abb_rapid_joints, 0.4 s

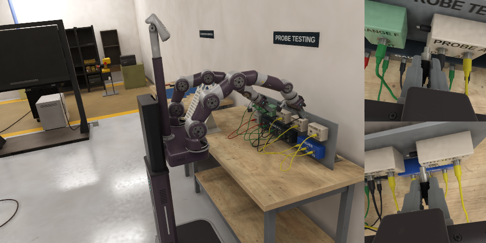R joints 7 31 16 64 8 36 -13, 666 -249 302, 55 1 -84, 1 -100 -1, 13. L joints -15 20 47 56 -42 17 52, 666 66 245, 72 0 -70, 0 -100 0, 13. Torso joints 735. Base. Camera -327 -1415 867, 24 90 -35, 95 -29 -10
T_ROB_R: MoveAbsJ [7.4,30.7,16.3,64.4,8.0,35.9,-12.8], vmax, fine, tool0;
T_ROB_R: g_MoveTo 13.2;
T_ROB_L: MoveAbsJ [-15.5,19.7,47.1,55.7,-42.2,16.7,51.5], vmax, fine, tool0;
T_ROB_L: g_MoveTo 13.1;
Set_torso [734.7];
Set_base [0.0,0.0,0.0];

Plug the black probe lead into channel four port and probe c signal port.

T_ROB_R: MoveAbsJ [9.5,31.0,18.4,65.7,10.5,32.3,-16.9], vmax, fine, tool0;
T_ROB_R: g_MoveTo 0.2;
T_ROB_L: MoveAbsJ [-15.7,23.5,65.2,38.8,-57.0,13.4,66.9], vmax, fine, tool0;
T_ROB_L: g_MoveTo 0.2;
Set_base [0.0,0.1,0.0];
